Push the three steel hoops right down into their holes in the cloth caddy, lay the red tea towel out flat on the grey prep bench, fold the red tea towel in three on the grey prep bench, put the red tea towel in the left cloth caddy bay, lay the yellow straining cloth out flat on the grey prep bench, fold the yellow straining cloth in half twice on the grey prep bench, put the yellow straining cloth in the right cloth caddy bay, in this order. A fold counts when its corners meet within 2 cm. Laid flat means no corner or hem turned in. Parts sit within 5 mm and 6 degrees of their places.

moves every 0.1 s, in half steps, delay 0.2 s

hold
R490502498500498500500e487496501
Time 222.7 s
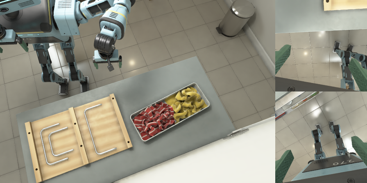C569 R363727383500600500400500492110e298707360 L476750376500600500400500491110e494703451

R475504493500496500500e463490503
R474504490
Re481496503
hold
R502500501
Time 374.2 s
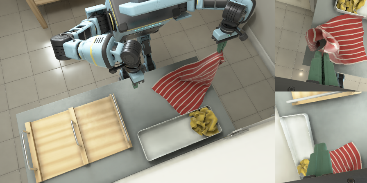C569 R510724338510596475459527587000e434695371 L615722387510596475407500462002e649708454

R490470486493508495500 L502478462493502497500
R490476488494508498500 L504482467493502497500
R492482488496504499500e501504498 L504486474
R495488492 L503490480
R498494495 L501494487498500499500
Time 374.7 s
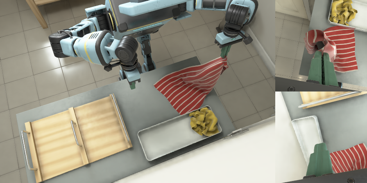C569 R507716334512594468466534588000e433693373 L616716376512594469407500464002e645705449

hold
hold
hold
hold
hold
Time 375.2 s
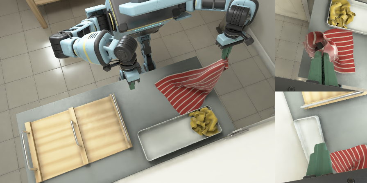C569 R507715333512594468466534588000e433694372 L616715374512594468407500464002e644705447

hold
hold
hold
hold
hold
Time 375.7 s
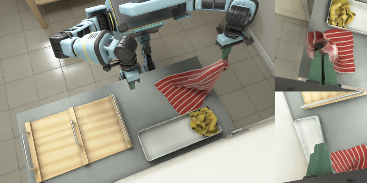C569 R507715333512594468466534588000e433694372 L616715374512594468407500464002e644705447

hold
hold
hold
hold
hold
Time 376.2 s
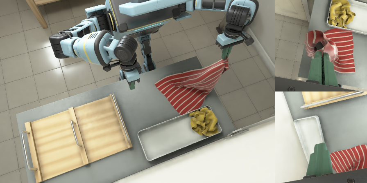C569 R507715333512594468466534588000e433694372 L616715374512594468407500464002e644705447

hold
hold
hold
R510512502501494503514
R524526505503486503510
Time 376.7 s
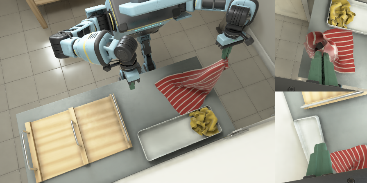C569 R507715333512594468466534588000e433694372 L616715374512594468407500464002e644705447

R536540507504478506500
R543548512504472506508
R546552513506468507500
R546552513505468508515
R544552513505468508500
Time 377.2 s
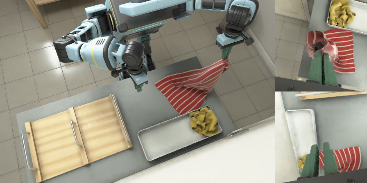C569 R515724335513596474449529581016e437697369 L616715374512594468407500464002e644705447

R544554513505468508506
R543556510506468507500
R541558509506468507508
R544556508505470508500
R546554509505470508507
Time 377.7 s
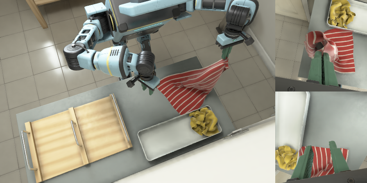C569 R527739338512598483425521562037e446702364 L616715374512594468407500464002e644705447

R547554512505468508500
R547552512504468506506
R546550513504468506500e548518493
R546550513505468508508
R547550512505468508500
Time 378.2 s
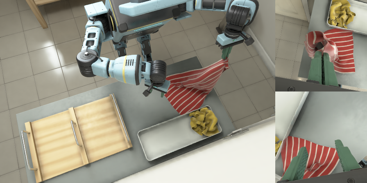C569 R540754341509599491408512538052e458709359 L616715374512594468407500464002e644705447

R548552510505470508507
R546552509506470507500
R541550511506470507503
R532540510504474506500
R522528509502482505500
